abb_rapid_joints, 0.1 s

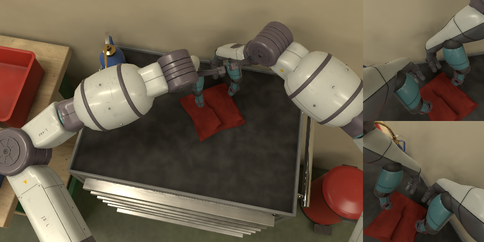R joints 139 24 -87 83 -79 75 -154, 790 75 75, -31 0 -95, 75 61 -25, 60, tips 22 18 153, 30 98 154, 6 98 154. L joints 136 49 -79 108 82 -91 82, 744 150 74, -18 -27 -95, -91 -31 26, 68, tips 21 -14 153, 30 -102 155, 5 -102 154. Torso joints 279. Camera 270 101 1030, 36 8 -93, 20 -98 -1
T_ROB_R: MoveAbsJ [139.1,23.9,-86.6,83.1,-79.0,75.2,-153.7], vmax, fine, tool0;
T_ROB_R: g_MoveTo 59.8;
T_ROB_R: Set_thumb [21.7,17.7,152.7];
T_ROB_R: Set_index [30.0,97.9,154.1];
T_ROB_R: Set_middle [5.6,98.0,154.2];
T_ROB_L: MoveAbsJ [135.8,48.9,-79.3,108.1,81.6,-91.2,82.3], vmax, fine, tool0;
T_ROB_L: g_MoveTo 68.0;
T_ROB_L: Set_thumb [21.4,-13.8,152.8];
T_ROB_L: Set_index [29.8,-102.1,154.5];
T_ROB_L: Set_middle [5.5,-102.3,154.2];
Set_torso [279.3];

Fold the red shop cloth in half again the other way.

T_ROB_R: MoveAbsJ [139.9,23.5,-86.3,82.1,-78.3,76.1,-154.0], vmax, fine, tool0;
T_ROB_R: g_MoveTo 59.9;
T_ROB_R: Set_thumb [21.6,17.6,152.6];
T_ROB_R: Set_index [30.1,98.5,154.2];
T_ROB_R: Set_middle [5.5,98.3,154.1];
T_ROB_L: MoveAbsJ [136.7,48.5,-78.9,107.2,82.4,-92.1,81.8], vmax, fine, tool0;
T_ROB_L: g_MoveTo 68.5;
T_ROB_L: Set_thumb [21.5,-13.5,152.7];
T_ROB_L: Set_index [29.8,-102.8,154.3];
T_ROB_L: Set_middle [5.4,-102.3,154.0];
